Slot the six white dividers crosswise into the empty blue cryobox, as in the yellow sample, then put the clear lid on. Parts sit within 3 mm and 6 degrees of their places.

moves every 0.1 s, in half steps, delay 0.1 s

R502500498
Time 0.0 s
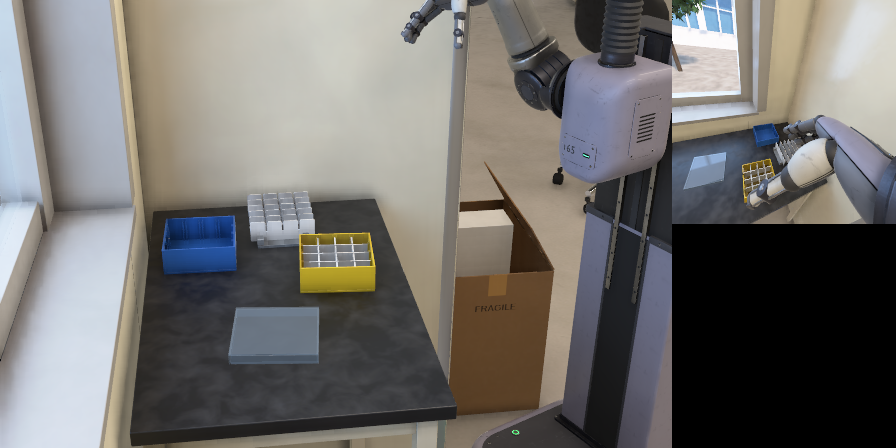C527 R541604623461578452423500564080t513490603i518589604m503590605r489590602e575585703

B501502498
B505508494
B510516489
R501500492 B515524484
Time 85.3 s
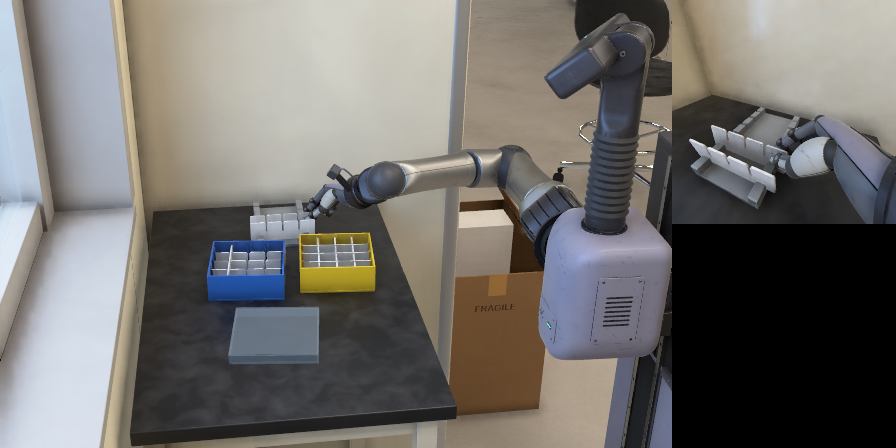C527 R488704665429570491487500599000t513535604i518544605m505544605r492534550e589685680

hold
Rr500501498
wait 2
R500478498
R500456496t503526485r500501499
R498426496
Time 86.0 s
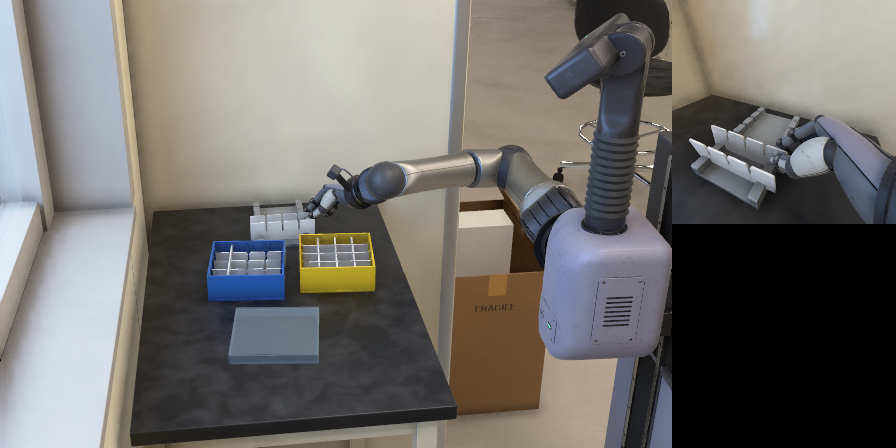C527 R488704665429570491487500599000t513535604i518544605m505544605r492535547e589685680

R498406494502498498500
R493404484509492491500
R486416471519482485500
R481438461527476480500
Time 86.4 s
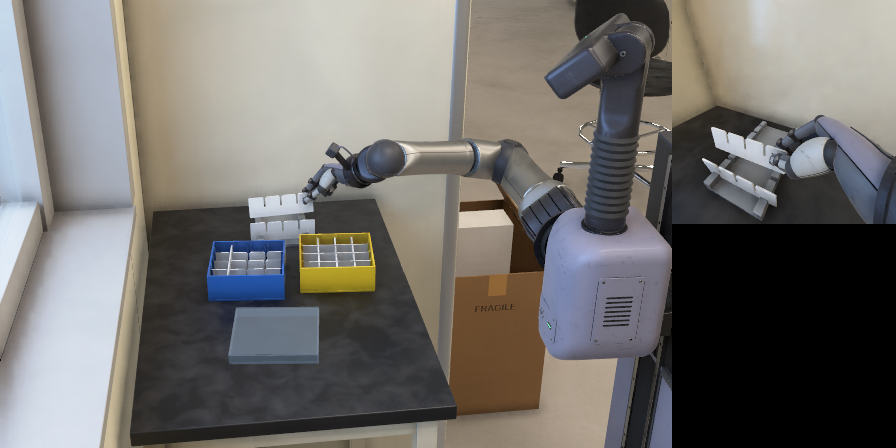C527 R488691665430571491486499599000t513535604i518544605m505543604r491536546e586681680

R479454455531472478500
R477466454532470476500
R477470454532470476500
R477472454534470476500
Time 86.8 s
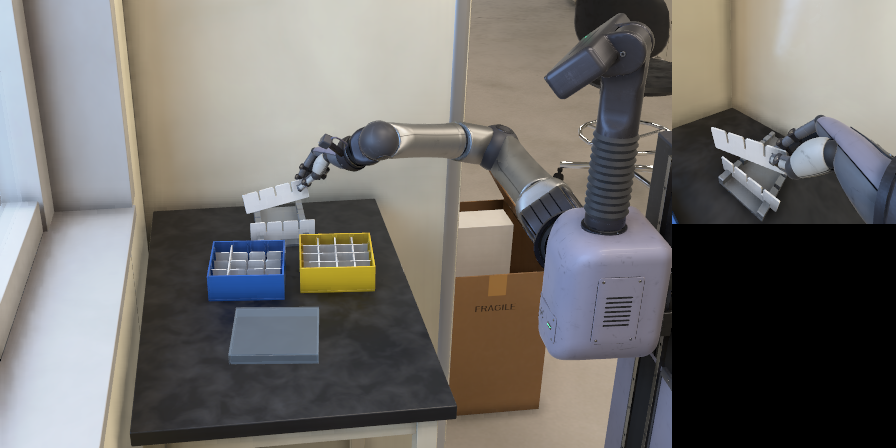C527 R485683659440579493471486595000t513535604i518544605m505543604r491536546e580672678

R477472452532470476500
R477472452532470476500
R477472452532470476500t502526486e462456475
R477472452534470476500e462458473
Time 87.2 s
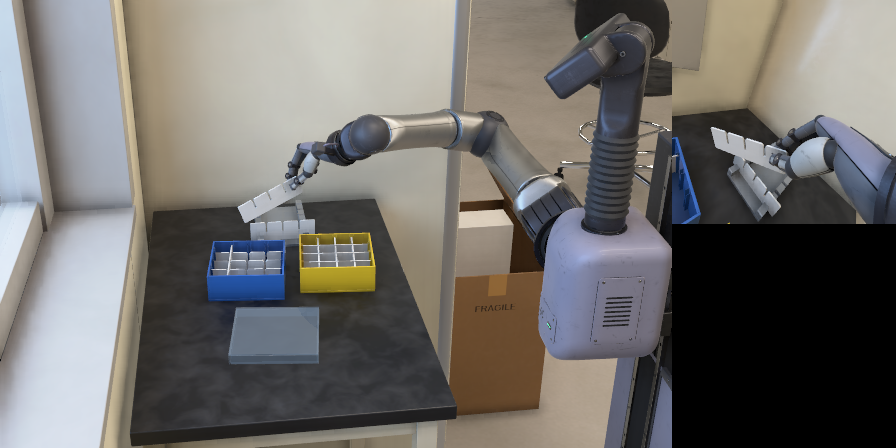C527 R482680652452588499454475585000t513535603i518544605m505543604r491536546e574664675

R477474452534470476500
R477474452532470476500
R477474452532470476500
R476474450532470476500
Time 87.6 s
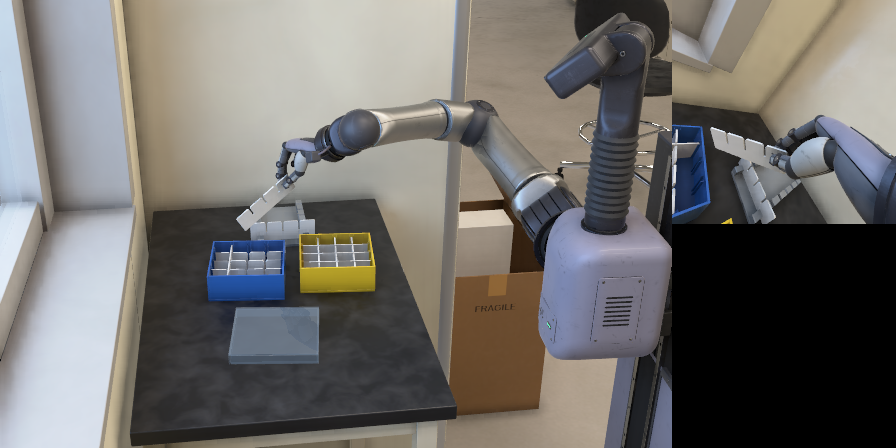C527 R478676645463593509437468571000t512535604i518544605m505543604r491536546e568657671

R476474450532470476500
R476476450532470476500
R479476451532470476500
R479480451534470476500
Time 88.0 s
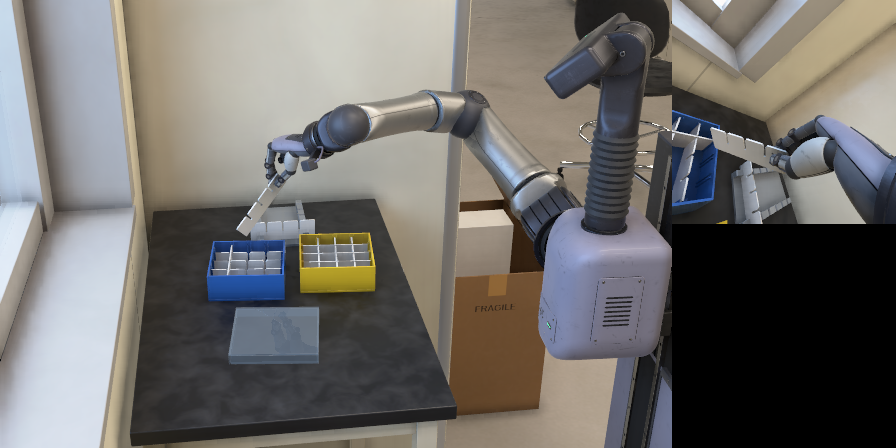C527 R475672638474594520423467554000t512535604i518544605m505543604r491536546e563650664

R479482451534468476500
R478486449534468476500
R478488449532470476500
R478488449532470476500
